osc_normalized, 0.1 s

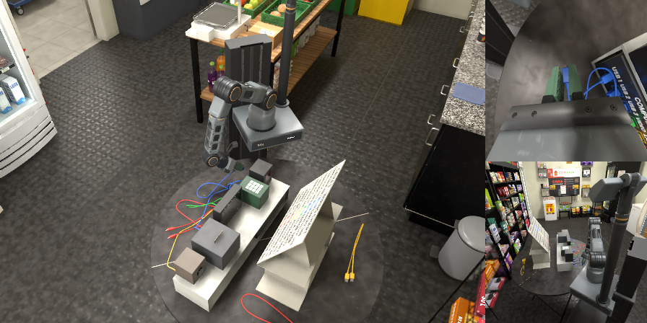R 250 -187 92, -2 78 -63, 89 30 34, 12. Base. Camera 1545 -642 1535, -66 24 -72, 33 94 1

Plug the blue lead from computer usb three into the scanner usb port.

[0.027, 0.005, 0.020, -0.003, -0.072, -0.056, 0.99, 0.000, 0.000, 0.000]
